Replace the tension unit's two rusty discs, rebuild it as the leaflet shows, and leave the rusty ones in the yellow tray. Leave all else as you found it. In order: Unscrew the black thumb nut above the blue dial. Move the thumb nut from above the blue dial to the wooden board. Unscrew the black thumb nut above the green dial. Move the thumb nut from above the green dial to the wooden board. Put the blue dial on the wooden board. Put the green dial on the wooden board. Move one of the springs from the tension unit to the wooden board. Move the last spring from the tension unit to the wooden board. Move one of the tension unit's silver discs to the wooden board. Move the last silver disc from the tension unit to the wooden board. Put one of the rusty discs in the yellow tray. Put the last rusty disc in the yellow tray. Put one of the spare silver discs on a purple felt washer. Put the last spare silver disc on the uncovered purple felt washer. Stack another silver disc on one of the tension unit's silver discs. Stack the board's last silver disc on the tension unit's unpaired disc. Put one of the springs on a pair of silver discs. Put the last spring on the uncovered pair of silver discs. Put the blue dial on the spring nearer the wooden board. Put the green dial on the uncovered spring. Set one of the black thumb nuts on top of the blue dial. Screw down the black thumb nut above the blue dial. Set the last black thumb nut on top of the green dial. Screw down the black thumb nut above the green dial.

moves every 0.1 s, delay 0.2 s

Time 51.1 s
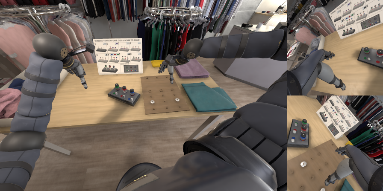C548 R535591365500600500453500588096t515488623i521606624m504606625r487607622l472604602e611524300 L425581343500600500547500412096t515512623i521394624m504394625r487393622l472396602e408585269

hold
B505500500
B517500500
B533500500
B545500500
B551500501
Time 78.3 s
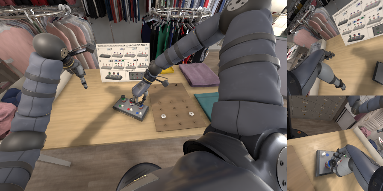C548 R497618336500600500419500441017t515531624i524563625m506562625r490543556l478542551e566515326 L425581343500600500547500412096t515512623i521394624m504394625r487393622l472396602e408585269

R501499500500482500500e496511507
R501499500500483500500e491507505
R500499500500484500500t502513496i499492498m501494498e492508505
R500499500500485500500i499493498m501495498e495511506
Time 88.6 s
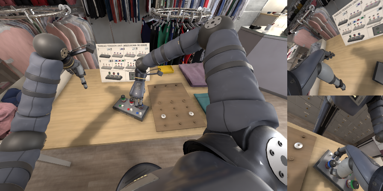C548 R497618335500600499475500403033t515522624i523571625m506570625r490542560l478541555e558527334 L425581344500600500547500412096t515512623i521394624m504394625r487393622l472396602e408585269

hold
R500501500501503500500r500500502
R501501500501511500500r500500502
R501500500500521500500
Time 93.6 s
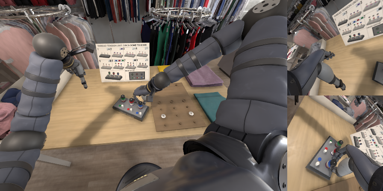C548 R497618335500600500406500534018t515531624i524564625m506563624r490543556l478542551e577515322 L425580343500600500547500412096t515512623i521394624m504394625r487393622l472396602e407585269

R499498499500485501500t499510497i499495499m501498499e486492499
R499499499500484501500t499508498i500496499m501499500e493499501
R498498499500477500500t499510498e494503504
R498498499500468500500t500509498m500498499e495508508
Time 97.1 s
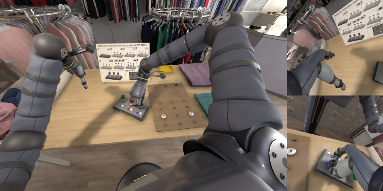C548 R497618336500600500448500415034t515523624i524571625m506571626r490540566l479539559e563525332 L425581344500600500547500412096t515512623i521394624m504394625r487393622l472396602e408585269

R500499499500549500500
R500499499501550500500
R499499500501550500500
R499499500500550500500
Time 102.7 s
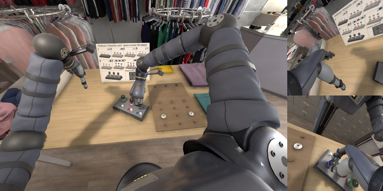C548 R497618336500600500474500403018t515531624i524563625m506564625r490543556l478542551e559526333 L425581344500600500547500412096t515512623i521394624m504394625r487393622l472396602e408585269

Rt499511497
Rt500509497i500497499m500495498
Rt500504499i500499500m500498499
Rt500499500i500501500m500501500
Rt500499500i500502500m500502500
Rt500498500i500503500m500503500
Rt500497500i500505500m500504500
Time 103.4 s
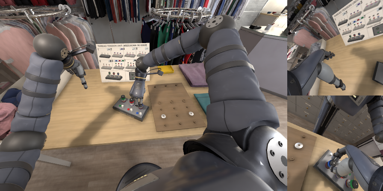C548 R497618335500600500475500403020t515529624i524563625m506564625r490543556l478542551e559527334 L425581344500600500547500412096t515512623i521394624m504394625r487393622l472396602e408585269

Rt500494500i500505500m500505500r500498503l500499503
Rt500495500i500504500m500504500r500497504
Rt500497500r500498506l501498506
R500500500i500502500l500499503
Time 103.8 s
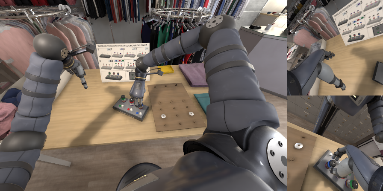C548 R497618335500600500475500403030t515524624i524569625m506569625r490542558l478541552e559527334 L425581344500600500547500412096t515512623i521394624m504394625r487393622l472396602e408585269

Rl500500503
R500501500r500500502l500500502
Rr500500502
R500501500500507500500r500500502
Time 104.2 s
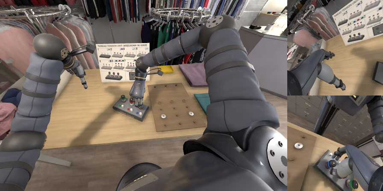C548 R497618336500600500475500403034t515522624i524571625m506571625r490540563l478540557e559527334 L425581344500600500547500412096t515512623i521394624m504394625r487393622l472396602e408585269

R499501500500516500500r500500502l500500501
R500500500500527500500
R501500499500537500500l501499501
R501500499500544500500
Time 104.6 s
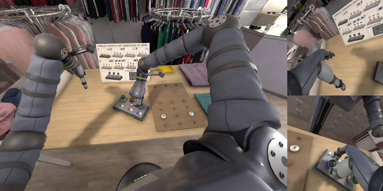C548 R497618336500600500459500409034t515522624i524571625m506571625r490540565l478540559e561527333 L425581344500600500547500412096t515512623i521394624m504394625r487393622l472396602e408585269

R500499500500548501500
R499499500500550501500
R499499499500550500500
R499499499501550500500
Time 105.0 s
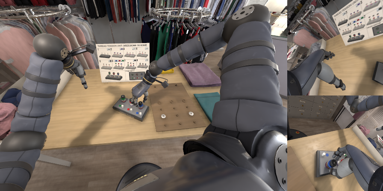C548 R497618336500600500410500456034t515522624i524571625m506571625r490540566l479539559e572521328 L425581344500600500547500412096t515512623i521394624m504394625r487393622l472396602e408585269

R499499499501549500500
R499499500501542500500e477478490
R500500501501533500500e487491496
R501501501500528499500e494500501
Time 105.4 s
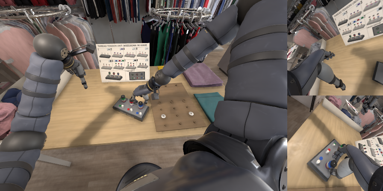C548 R496618335499600499404500529034t515522624i524571625m506571625r490540566l479539559e569508321 L425581344500600500547500412096t515512623i521394624m504394625r487393622l472396602e408585269

R500501500500529500500e497506506
R499501500500537500500e499518514
R499500500500545500500e499530521
R500501500500546499500e494536524
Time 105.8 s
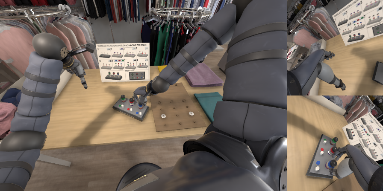C548 R496618335499600500429500570034t515522624i524571625m506571625r490540566l479539559e565507321 L425580344500600500547500412096t515512623i521394624m504394625r487393622l472396602e408585269

R501501500500541499500e488537522
R501500501500532499500e486527516
R500500501501522500500e485513508
R500500500501511500500e489504503
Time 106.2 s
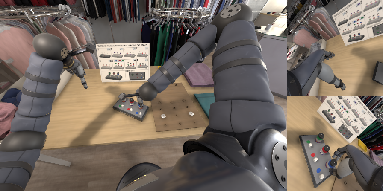C548 R497618335500600499486501599034t515522624i524571625m506571625r490540566l479539559e563521330 L425581343500600500547500412096t515512623i521394624m504394625r487393622l472396602e408585269

Re496500500
hold
R500500500t500505500i500497500m501496500
hold
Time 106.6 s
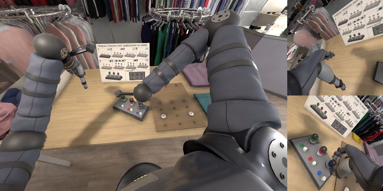C548 R497618336500600500501500600034t515522624i524571625m506571625r490540566l479539559e559524333 L425581344500600500547500412096t515512623i521394624m504394625r487393622l472396602e408585269

Ri500497500m500497500
Ri500501501
Rt500506499i500498500m500497499r500500499l500500499
Rt500503500i500496500m500496500r500500501l500500501
Rt500499500i500495500r500500501l500500501
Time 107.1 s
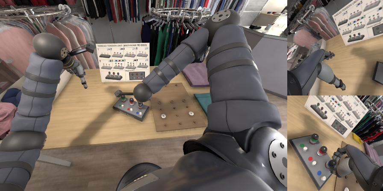C548 R497618335500600500500500600026t515527624i524569625m506567625r490540566l479539559e559524333 L425581344500600500547500412096t515512623i521394624m504394625r487393622l472396602e408585269

Rt500501500i500501500m500501500
Rt500506498i500500499m500499499r500500498l500500498
Rt501508498i500499499r500500497
Rt501508498r500500497l501500497
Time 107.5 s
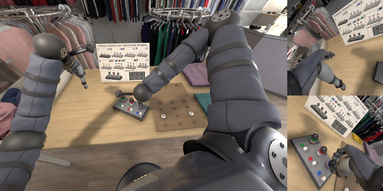C548 R497618335500600500500500600022t515528624i524566625m506565625r490540566l479539560e559524332 L425581344500600500547500412096t515512623i521394624m504394625r487393622l472396602e408585269

R499498501r500500497l501501497
R499497501500499500500t501508498i499498500m500497499r500500497
R499498501500493500500t501510498i499497500r500500497l500500498
R499498500500485500500t501512497i499496499m500496499r500500497l500500498
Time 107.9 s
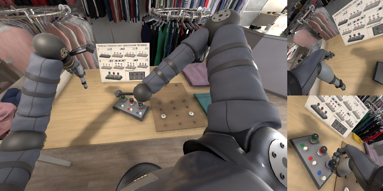C548 R497618335500600500500500600020t515530624i524565625m506564624r490540562l479540556e559524332 L425581344500600500547500412096t515512623i521394624m504394625r487393622l472396602e408585269

R500498500500476500500t501513496m500496498l500500498
R500499501500469500500t501514495i500494498m500495498r500501497l500501498
R500499501500464501500l500501498
R499498500500461501500t501516495i499493498m500494498
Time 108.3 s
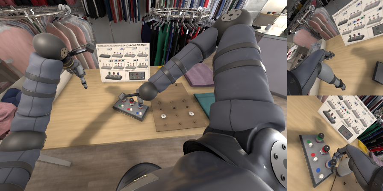C548 R497618335501600500472500596018t515531624i523565625m506563624r490540559l479540553e566524331 L425581344500600500547500412096t515512623i521394624m504394625r487393622l472396602e408585269

R499498500500460500500r500501499l500501499
R499498500500460500500l500501499
R499499499500460501500
R498498499500462501500r499501499
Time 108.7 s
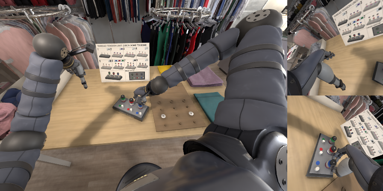C548 R497618335501600500423501564018t515531624i523564624m507563624r490541557l478541552e580523326 L425581343500600500547500412096t515512623i521394624m504394625r487393622l472396602e407585269

R498498499500470500500
R498498500500478500500
R498498499499482501500e477486497
R498498499499481501500e491498501
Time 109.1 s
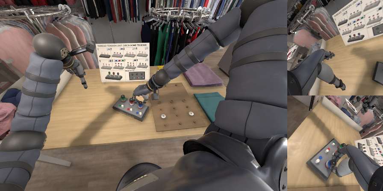C548 R497618336500600501402500519018t515531624i523564624m507563624r490542556l478542551e572510321 L425581343500600500547500412096t515512623i521394624m504394625r487393622l472396602e408585269

R499498499499474500500e494504505
R499499498500466500500e495510509
R499499498500462500500t500515495i500494498r500501499e499517512
R499499498499460500500e502524515
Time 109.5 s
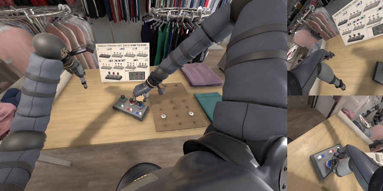C548 R497618336500600500402500482017t515531624i523564625m507562624r490542556l478542551e565507321 L425581343500600500547500412096t515512623i521394624m504394625r487393622l472396602e407585269

R499499498499460500500e503530517
R500499498500461500500i499496499m499496498e499529517
R500499498500463500500e491524514
R499499497500465499500e486520512
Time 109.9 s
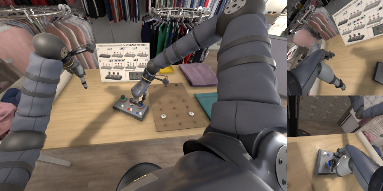C548 R497617336499600500429500429017t515531624i524564624m506563624r490543556l478542551e565517328 L425581343500600500547500412096t515512623i521394624m504394625r487393622l472396602e408585269

R499499498500472499500t502515495i499493498m500494498
R499499498499480500500
R499499497499489500500
hold
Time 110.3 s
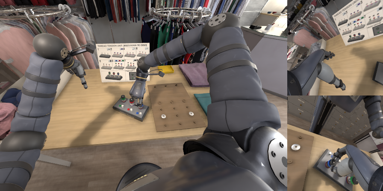C548 R497618336500600500470500405017t515531624i523564625m506562624r490543556l478542551e560526333 L425581343500600500547500412096t515512623i521394624m504394625r487393622l472396602e408585268

hold
R500499498t501514496i500495499m500496499
Rt500506499i500498500m500498500
Rt500499500i500501500m500501500
Rt500498500i500502500m500502500
Rt500498500i500503500m500503500
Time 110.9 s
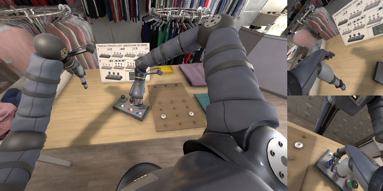C548 R497618336500600500476500403018t515530624i524564625m506562625r490543556l478542551e558526333 L425581343500600500547500412096t515512623i521394624m504394625r487393622l472396602e408585269

Rt500497500i500504500m500504500
Rt500495500i500504500m500506500r500499504l500499503
hold
Ri500502501m500504501r500498507l501498506
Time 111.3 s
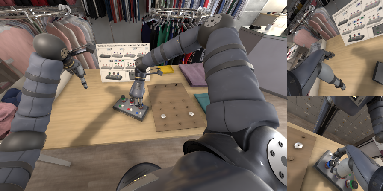C548 R497618335500600500476500403025t515527624i524567625m506565624r490543556l478542551e558526334 L425581344500600500547500412096t515512623i521394624m504394625r487393622l472396602e408585269

hold
Ri500501500r500501503l500500503
R500501500r500500502l500500502
Rr500500502
